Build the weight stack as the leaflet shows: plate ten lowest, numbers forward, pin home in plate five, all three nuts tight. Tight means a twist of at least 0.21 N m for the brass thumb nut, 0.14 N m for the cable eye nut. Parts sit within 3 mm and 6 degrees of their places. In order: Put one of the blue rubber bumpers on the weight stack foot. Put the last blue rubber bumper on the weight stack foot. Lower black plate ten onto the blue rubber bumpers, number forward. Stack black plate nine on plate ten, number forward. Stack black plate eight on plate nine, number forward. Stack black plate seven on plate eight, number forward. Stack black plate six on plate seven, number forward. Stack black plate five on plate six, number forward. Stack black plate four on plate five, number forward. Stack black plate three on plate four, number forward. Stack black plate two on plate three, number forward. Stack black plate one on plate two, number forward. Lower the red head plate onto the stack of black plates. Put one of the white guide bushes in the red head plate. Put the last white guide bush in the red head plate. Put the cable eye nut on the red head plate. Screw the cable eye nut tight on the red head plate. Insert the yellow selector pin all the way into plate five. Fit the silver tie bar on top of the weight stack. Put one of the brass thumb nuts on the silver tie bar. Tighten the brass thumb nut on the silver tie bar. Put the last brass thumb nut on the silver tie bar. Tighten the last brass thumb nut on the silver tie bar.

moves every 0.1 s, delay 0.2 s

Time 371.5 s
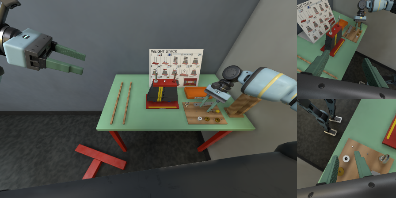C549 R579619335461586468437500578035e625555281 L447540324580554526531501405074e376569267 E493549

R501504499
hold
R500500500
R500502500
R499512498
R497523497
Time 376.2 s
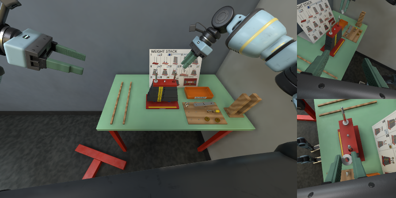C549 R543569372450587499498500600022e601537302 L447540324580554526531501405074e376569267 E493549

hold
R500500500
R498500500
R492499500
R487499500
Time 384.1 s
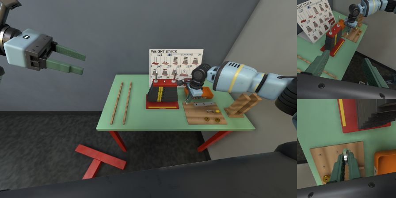C549 R562624356500600501489499599010e609551297 L447540324580554526531501405074e376569267 E493549

R490486489500482500500
R491490490499483500500
R493492492499486500500
R495494495500490500500
R498497498500495500500
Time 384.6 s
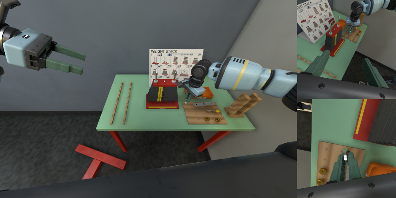C549 R557617350500600500456500590010e610547297 L447540324580554526531501405074e376569267 E493549

hold
hold
R494494499500493500500
R488486498500485500500
R483480497500477500500e493489505
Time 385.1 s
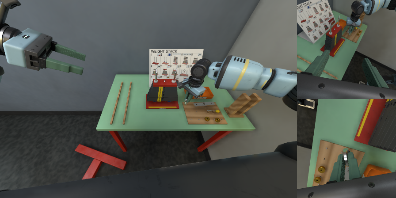C549 R556615349500600500449500586010e610546296 L447540324580554526531501405074e376569267 E493549

R481478497500471500500e491488506
R481477499500468500500e490489506
R482478500500468500500
R483479502500468500500
R484481502499468500500
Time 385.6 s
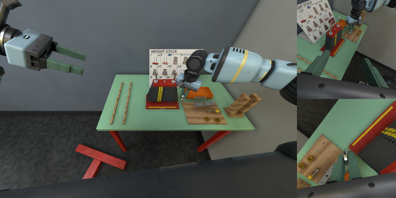C549 R547605349500600500414500551010e606542299 L447541324580554526531501405074e376569267 E493549

R484481503500467500500
R485481504500467500500e488490506
R486482505500468500500e487490506
R487483507500468500500e485493507
R487484509500467500500e484494507
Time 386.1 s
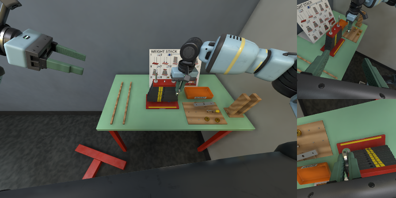C549 R538594350500600500400500491010e600538303 L447540324580554526531501405074e376569267 E493549

R487485510500467500500e485494506
R487484512500467500500e483494506
R487484514500467500500e480494507
R487485517501468500500e480494506
R488487519501468500500e477495507
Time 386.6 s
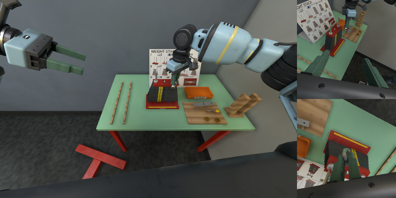C549 R531585356500600499424499435010e591534307 L447540324580554526531501405074e376569267 E493549

R488486521500467500500e474495506
R487487523500467500500e470495506
R486493525501468500500e466498507
R486500525501471500500e464501506
R490510518501481500500
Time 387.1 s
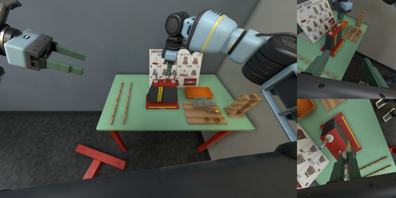C549 R524578367500600499475499403010e577531310 L447540324580554526531501405074e376569267 E493549

R496516509501491500500
R500513503
hold
hold
hold
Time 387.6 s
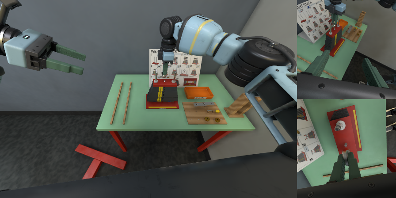C549 R521583374500600500499500400010e567534312 L447540324580554526531501405074e376569267 E493549

R503507499
R507513498
R507514499
R504510500500499500500
R500509499
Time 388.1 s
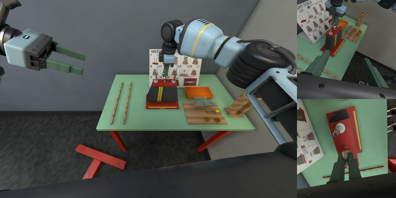C549 R522586373500600500499500400010e569536312 L447540324580554526531501405074e376569267 E493549

R499509499
R500507499
hold
hold
R500501499499512500500
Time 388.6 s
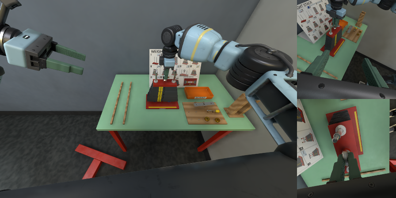C549 R523590373500600500500500400010e570538312 L447540324580554526531501405074e376569267 E493549

R500501499499525500500
R499501499500538500500e500498500
R499501499500549500500
R499501499499554500500
R499501499500554500500e500498500
